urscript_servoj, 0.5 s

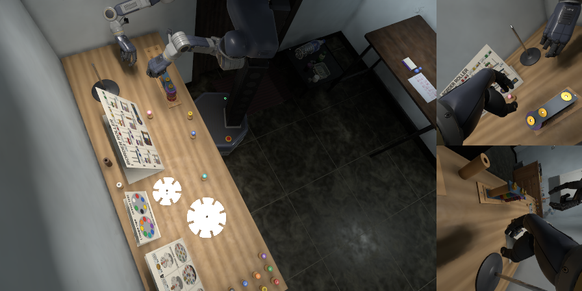R joints 6 72 -78 25 117 -87 -147, 584 -7 134, 25 43 -86, -86 50 0, 32, tips 15 23 124, 24 70 125, 6 71 126, -10 40 66, -22 39 60. L joints 100 -49 -108 128 -52 -90 -14, 408 142 246, 0 -1 -100, -97 -25 0, 31, tips 15 -24 124, 24 -70 125, 6 -70 126, -10 -40 66, -22 -39 59. Torso joints 653. Base. Camera 304 948 1393, -14 -34 -93, -99 6 13
servoj([0.1000, 1.2523, -1.3570, 0.4378, 2.0444, -1.5163, -2.5681]) # right
rq_move(170) # right
set_thumb([0.015, 0.023, 0.124]) # right
set_index([0.024, 0.070, 0.125]) # right
set_middle([0.006, 0.071, 0.126]) # right
set_ring([-0.010, 0.040, 0.066]) # right
set_little([-0.022, 0.039, 0.060]) # right
servoj([1.7422, -0.8515, -1.8776, 2.2354, -0.9000, -1.5749, -0.2413]) # left
rq_move(172) # left
set_thumb([0.015, -0.024, 0.124]) # left
set_index([0.024, -0.070, 0.125]) # left
set_middle([0.006, -0.070, 0.126]) # left
set_ring([-0.010, -0.040, 0.066]) # left
set_little([-0.022, -0.039, 0.059]) # left
set_torso([0.653])
set_base([0.000, 0.000, 0.0000])

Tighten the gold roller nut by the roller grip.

halt
